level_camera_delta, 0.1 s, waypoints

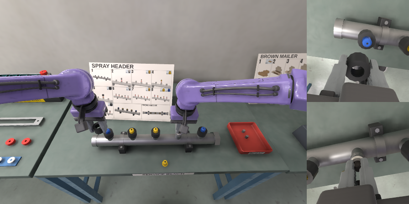R 110 498 326, 0 100 0, 100 0 -1, 11. L -205 442 295, 0 100 0, 100 0 0, 36. Base. Head 0 46. Camera 624, 0 72 70, 100 0 0

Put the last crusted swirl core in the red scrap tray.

R500482500500500500489 L500500500500501500464 B499500500 E496500
